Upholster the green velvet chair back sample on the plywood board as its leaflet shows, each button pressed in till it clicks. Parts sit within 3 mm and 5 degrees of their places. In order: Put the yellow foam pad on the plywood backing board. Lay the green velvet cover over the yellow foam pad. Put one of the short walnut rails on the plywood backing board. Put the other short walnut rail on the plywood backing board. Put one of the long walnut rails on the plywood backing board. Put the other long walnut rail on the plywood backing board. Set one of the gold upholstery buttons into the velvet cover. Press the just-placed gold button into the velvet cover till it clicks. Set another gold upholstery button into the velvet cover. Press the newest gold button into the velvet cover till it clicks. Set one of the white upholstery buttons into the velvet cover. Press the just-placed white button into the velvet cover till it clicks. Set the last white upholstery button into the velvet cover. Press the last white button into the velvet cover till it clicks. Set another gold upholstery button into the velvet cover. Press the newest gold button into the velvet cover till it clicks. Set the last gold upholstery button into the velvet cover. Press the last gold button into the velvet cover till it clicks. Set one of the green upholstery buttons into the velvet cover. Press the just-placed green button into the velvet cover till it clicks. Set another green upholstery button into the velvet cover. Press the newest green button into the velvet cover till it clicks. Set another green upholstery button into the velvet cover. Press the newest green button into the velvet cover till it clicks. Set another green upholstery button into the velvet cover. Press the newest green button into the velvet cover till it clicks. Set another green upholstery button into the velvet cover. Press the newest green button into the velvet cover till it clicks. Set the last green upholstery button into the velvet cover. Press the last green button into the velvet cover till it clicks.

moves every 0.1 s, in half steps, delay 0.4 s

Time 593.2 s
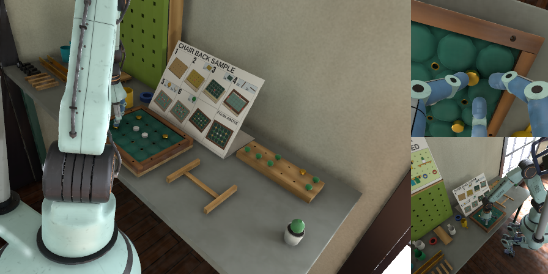C536 R437655474500600500447500585028t500478647i519511646m481511646e454533414

R502478502
R512452498
R546454483
R581474469
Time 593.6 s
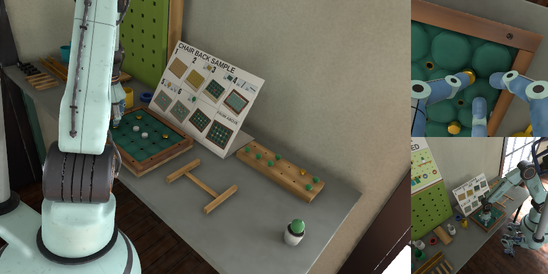C536 R437656475501600499447501585028t500478646i519511646m481511646e453534415

R599490464
R605496462500502500500
R603498466
R605496468500502498500
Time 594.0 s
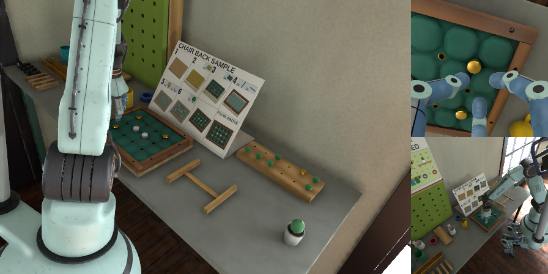C536 R443649472500600500447500585028t500478647i519511646m481511646e458529407

R605498466
R605498464498502498500
R603500464
R605500466500502498500
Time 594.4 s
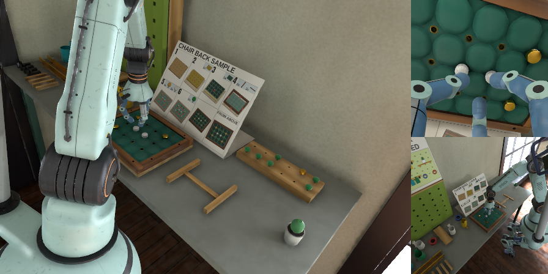C536 R463648466499600501448499585028t500478647i519511646m481511646e463526401

R607498470500502498500
R606496472
R604498472498502498500
R604502472
